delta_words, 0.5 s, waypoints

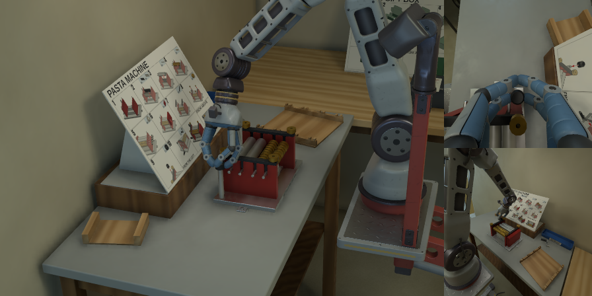R -50 852 1554, -18 88 -43, -93 -1 36, 0, tips 18 -4 145, 18 5 146, -18 16 146, -18 -19 146. Base. Camera 976, -2 46 89, 100 5 0

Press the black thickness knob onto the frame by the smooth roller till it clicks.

R down 1 tipaway 0 open 26t500481502i500518501m500507501r500496501 B500500500
